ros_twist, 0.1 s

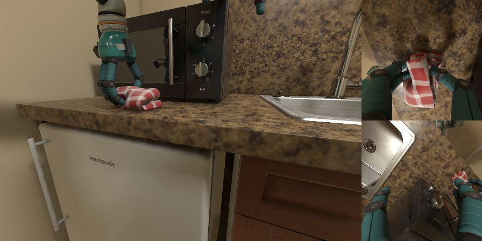R 479 -299 1150, 0 0 -100, 0 100 0, 126, tips 0 -75 146, 12 74 147, -12 74 147. L 585 -53 934, 8 -9 -99, 59 -80 12, 37, tips 0 27 145, 12 -28 146, -12 -27 146. Camera 182 -36 972, 89 -38 -26, -39 -92 0

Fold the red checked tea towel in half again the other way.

right_twist: {linear: {x: 0.000, y: 0.000, z: 0.000}, angular: {x: 0.00, y: 0.00, z: 0.00}}
right_gripper: {position: 0.126}
right_thumb: {thumb_x: 0.000, thumb_y: 0.000, thumb_z: 0.000}
right_index: {index_x: 0.000, index_y: 0.000, index_z: 0.000}
right_middle: {middle_x: 0.000, middle_y: 0.000, middle_z: 0.000}
left_twist: {linear: {x: -0.003, y: 0.003, z: 0.003}, angular: {x: 0.00, y: 0.00, z: 0.00}}
left_gripper: {position: 0.037}
left_thumb: {thumb_x: 0.000, thumb_y: 0.000, thumb_z: 0.000}
left_index: {index_x: 0.000, index_y: 0.000, index_z: 0.000}
left_middle: {middle_x: 0.000, middle_y: 0.000, middle_z: 0.000}
